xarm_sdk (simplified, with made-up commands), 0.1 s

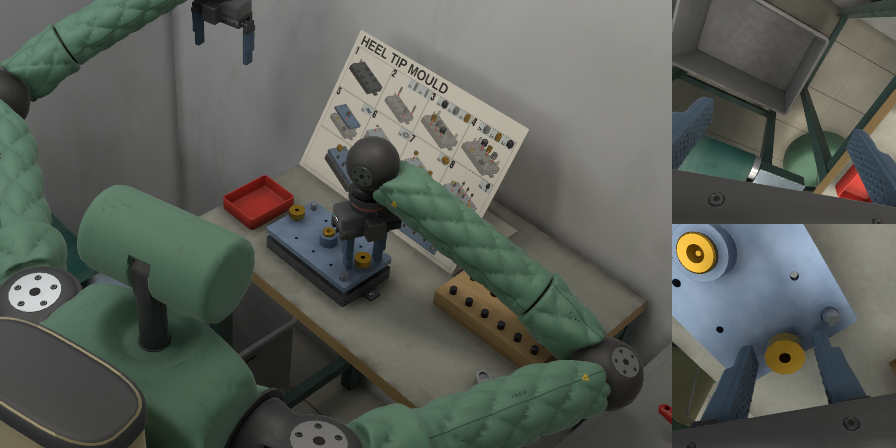R 549 -39 71, -2 0 -100, 81 -59 -1, 45. L 797 453 189, 0 0 -100, 0 -100 0, 110. Camera -594 -631 1283, 65 37 -66, 54 -84 6
right.set_servo_cartesian([549.2, -38.9, 71.4, -179.3, 0.8, 54.0])
right.set_gripper_position(351)
left.set_servo_cartesian([797.1, 453.0, 189.0, 179.9, 0.1, 0.0])
left.set_gripper_position(850)

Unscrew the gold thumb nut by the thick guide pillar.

right.set_servo_cartesian([549.7, -38.9, 71.1, -179.8, 0.8, 38.5])
left.set_servo_cartesian([797.3, 453.2, 188.8, 180.0, 0.1, 0.0])
